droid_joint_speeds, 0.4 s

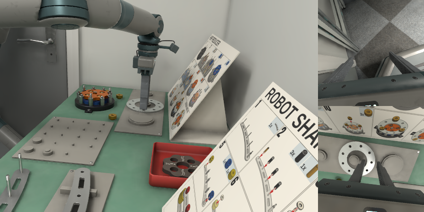R joints 99 3 -105 72 -77 80 -114, 660 63 885, 0 0 -100, 0 -100 0, 42. L joints -26 5 -11 83 0 -30 1, 287 191 298, 44 -10 -89, -20 -98 1, 128. Torso joints 625. Camera 728 -851 1218, -2 94 -35, 100 5 8

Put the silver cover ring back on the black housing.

[-0.02, 0.00, -0.01, 0.00, -0.02, -0.02, 0.00, 0.68, 0.00, 0.00, 0.00, 0.00, 0.00, 0.00, 0.00, 0.00, 0.000]
